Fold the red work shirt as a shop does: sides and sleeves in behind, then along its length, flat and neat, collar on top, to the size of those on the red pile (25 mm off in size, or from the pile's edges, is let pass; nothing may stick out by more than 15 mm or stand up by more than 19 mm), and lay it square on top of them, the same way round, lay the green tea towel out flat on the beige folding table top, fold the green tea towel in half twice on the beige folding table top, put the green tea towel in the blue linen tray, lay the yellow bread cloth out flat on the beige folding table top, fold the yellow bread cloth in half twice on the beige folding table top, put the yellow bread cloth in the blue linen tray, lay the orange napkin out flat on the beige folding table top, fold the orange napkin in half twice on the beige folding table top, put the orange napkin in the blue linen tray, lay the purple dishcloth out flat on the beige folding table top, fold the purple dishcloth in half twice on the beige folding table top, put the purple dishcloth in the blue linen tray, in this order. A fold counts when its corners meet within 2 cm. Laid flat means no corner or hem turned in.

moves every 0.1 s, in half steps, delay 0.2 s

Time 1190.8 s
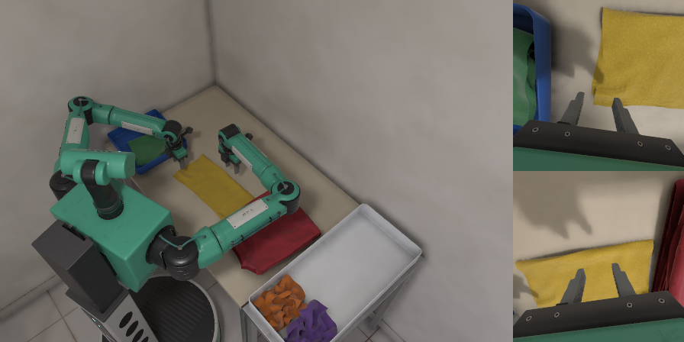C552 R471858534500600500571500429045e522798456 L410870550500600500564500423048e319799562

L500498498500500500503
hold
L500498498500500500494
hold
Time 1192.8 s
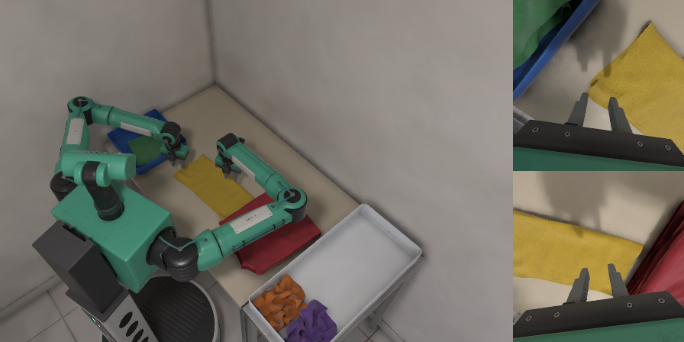C552 R470858520500600500595500470032e527797447 L409869547500600500598500481034e319800562

R492502471500474500500 L499498490500466500500e502498500
R490506471500470500500 L499502490500466500500
R488506469500466500503 L497504490500468500500
R487510467498464500500 L494506489500470500500
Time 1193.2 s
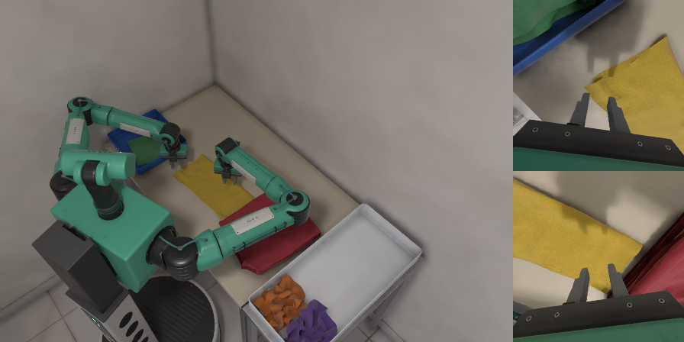C552 R469858515500600501599500487032e529797445 L409869545499600500600501503030e318800562

R486508470500464500500 L497502490500470500500
R484510468500464500495 L497504490500468500500
R483510466500464500500 L497506490500468500500
R483510466500464500500 L497506490502468500500
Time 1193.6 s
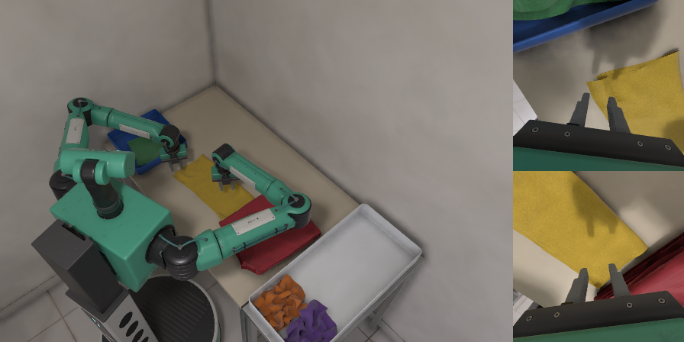C552 R466861509500600500599500513033e530797442 L408870544499600499597501526030e318801562

R484510470500464500500 L496506488502470500500
R484516470500464500500 L497508490500470500500e502500502
R484522468500464500500 L497508492500470500500
R484528468498466500500 L497508492500470500500
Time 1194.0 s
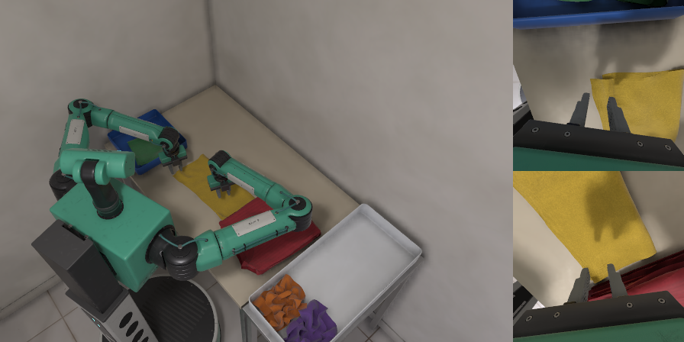C552 R462863503500600500592500538030e531799440 L407872542500600500588500547030e318802562

R482532470500466500500 L497508492500472500500
R482538474500470500500 L497514494500476500500
R483536478500474500500e498514502 L497512496500480500500
R488528485500482500500 L498508498500486500500
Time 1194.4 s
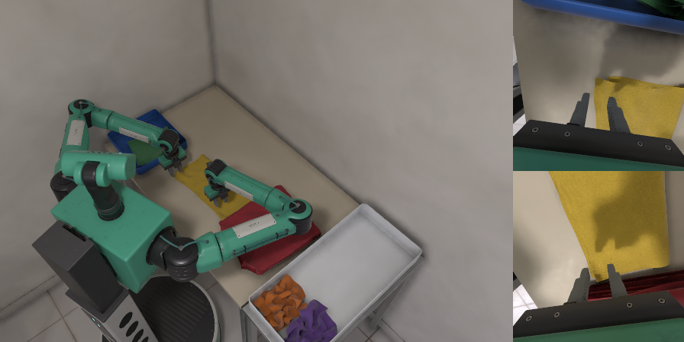C552 R459870497500600500580500560030e531803439 L407874541500600500576501565030e318803562

R493516491500488500500 L498504498500490500500
R497508494 L500502498
hold
hold
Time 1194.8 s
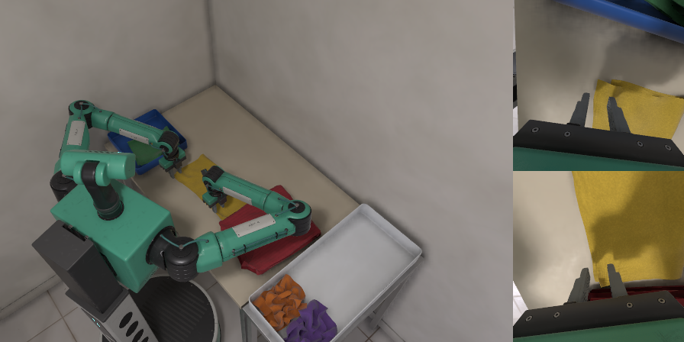C552 R457875494500600500572500570030e531805440 L406876541500600499570501572030e318804562

hold
R500500498 L500500498
R500504498 L500502498502500498503
R501510496498500498500 L500508498
R503514495495500497503 L498510498502500498493
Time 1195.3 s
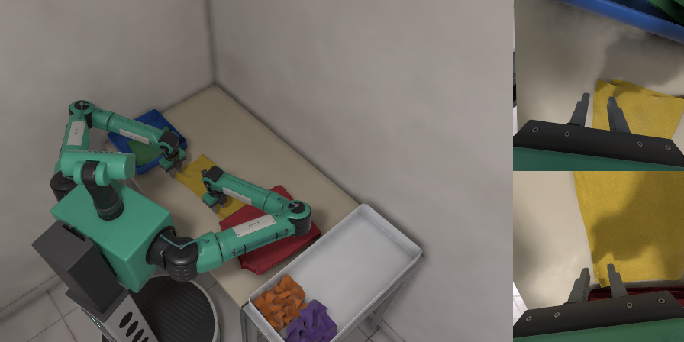C552 R457876494500600500572500569030e531806440 L407877541500600500570500572033e318804562

R503516495495500497500 L500512498
R503516495497500496497 L500514498502500498500
R503516495497500496500 L500514498504500497500
R503514495497500496500 L500512498
